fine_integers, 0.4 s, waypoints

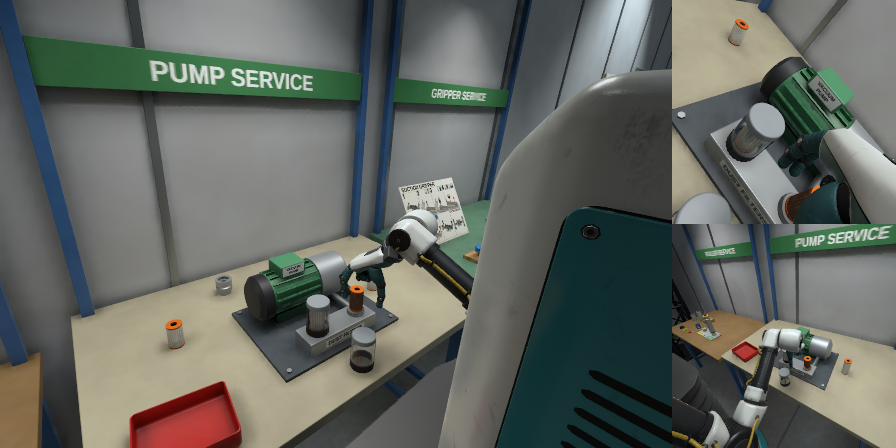R 452 -293 157, 0 0 -100, 95 32 0, 71, tips 15 3 125, 24 90 125, 7 90 126, -10 41 64, -21 39 59. Base. Camera 8 216 593, 69 -64 -35, -67 -74 4
45229,-29274,15655,-18299,-25477,-23,7141,1502,345,12466,2352,8986,12541,660,8986,12552,-1017,4117,6399,-2116,3898,5911,0,0,0

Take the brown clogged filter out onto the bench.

51673,-34346,13728,-18459,-25349,34,7149,1509,321,12465,2344,9045,12538,661,8964,12551,-1013,4000,6579,-2079,3916,5943,-2,-20,-1
